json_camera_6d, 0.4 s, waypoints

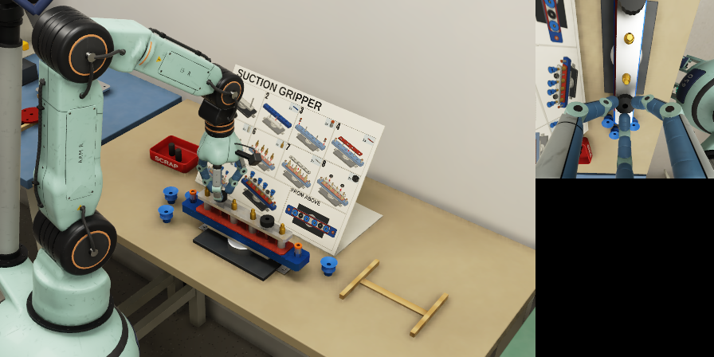R -101 25 1672, -3 82 58, -91 22 -36, 22, tips 0 -19 147, 16 10 146, -16 9 146. Base. Camera 1966, 2 -82 -58
{"arm": {"position": [-0.101, 0.025, 1.672], "rotation": [0.423, 0.532, -0.734, -0.906, 0.224, -0.359], "gripper": 0.022, "thumb": [0.000, -0.019, 0.147], "index": [0.016, 0.010, 0.146], "middle": [-0.016, 0.009, 0.146]}, "base": [0.000, 0.000, 0.000]}

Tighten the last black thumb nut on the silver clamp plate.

{"arm": {"position": [-0.102, 0.028, 1.674], "rotation": [-0.475, 0.497, -0.726, -0.880, -0.291, 0.375], "gripper": 0.021, "thumb": [0.000, -0.019, 0.147], "index": [0.016, 0.009, 0.147], "middle": [-0.016, 0.009, 0.146]}, "base": [0.000, 0.000, 0.000]}
